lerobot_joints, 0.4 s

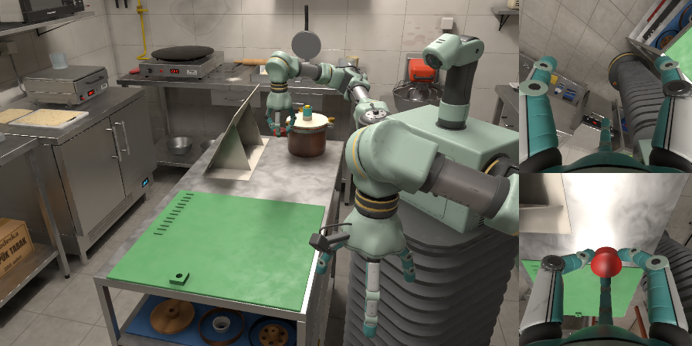R joints 82 125 -64 110 -128 134 8, 116 -617 207, 0 1 -100, -34 94 0, 38, tips 0 -26 146, 24 14 146, -24 14 146. L joints 116 40 -91 91 -119 134 -65, 493 228 303, 0 0 -100, 35 -94 0, 142, tips 0 82 146, 71 -41 147, -71 -41 147. Torso joints 379. Base. Camera 883 589 779, -43 -77 -46, -86 50 -3
{"right_j1.pos": 82.0, "right_j2.pos": 124.6, "right_j3.pos": -64.4, "right_j4.pos": 110.1, "right_j5.pos": -128.5, "right_j6.pos": 134.3, "right_j7.pos": 8.3, "right_grip.pos": 27, "right_thumb_x.pos": 0.0, "right_thumb_y.pos": -25.6, "right_thumb_z.pos": 146.1, "right_index_x.pos": 23.8, "right_index_y.pos": 14.2, "right_index_z.pos": 145.8, "right_middle_x.pos": -24.2, "right_middle_y.pos": 14.2, "right_middle_z.pos": 145.8, "left_j1.pos": 116.3, "left_j2.pos": 39.6, "left_j3.pos": -90.6, "left_j4.pos": 90.7, "left_j5.pos": -118.9, "left_j6.pos": 133.7, "left_j7.pos": -65.3, "left_grip.pos": 100, "left_thumb_x.pos": 0.0, "left_thumb_y.pos": 82.1, "left_thumb_z.pos": 146.2, "left_index_x.pos": 70.5, "left_index_y.pos": -40.6, "left_index_z.pos": 146.5, "left_middle_x.pos": -70.9, "left_middle_y.pos": -41.1, "left_middle_z.pos": 146.5, "t1.pos": 378.7, "forward.pos": 0.0, "left.pos": 0.0, "turn_left.pos": 0.0}

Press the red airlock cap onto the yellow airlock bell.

{"right_j1.pos": 78.3, "right_j2.pos": 133.7, "right_j3.pos": -67.1, "right_j4.pos": 95.0, "right_j5.pos": -127.4, "right_j6.pos": 129.9, "right_j7.pos": -12.7, "right_grip.pos": 17, "right_thumb_x.pos": 0.0, "right_thumb_y.pos": -2.7, "right_thumb_z.pos": 135.7, "right_index_x.pos": -3.2, "right_index_y.pos": -3.4, "right_index_z.pos": 129.1, "right_middle_x.pos": 3.3, "right_middle_y.pos": -1.7, "right_middle_z.pos": 130.2, "left_j1.pos": 116.3, "left_j2.pos": 39.6, "left_j3.pos": -90.7, "left_j4.pos": 90.6, "left_j5.pos": -118.9, "left_j6.pos": 133.6, "left_j7.pos": -65.3, "left_grip.pos": 100, "left_thumb_x.pos": 0.0, "left_thumb_y.pos": 82.1, "left_thumb_z.pos": 146.1, "left_index_x.pos": 70.1, "left_index_y.pos": -40.5, "left_index_z.pos": 146.8, "left_middle_x.pos": -70.1, "left_middle_y.pos": -40.6, "left_middle_z.pos": 146.7, "t1.pos": 378.8, "forward.pos": 0.1, "left.pos": 0.2, "turn_left.pos": 0.0}
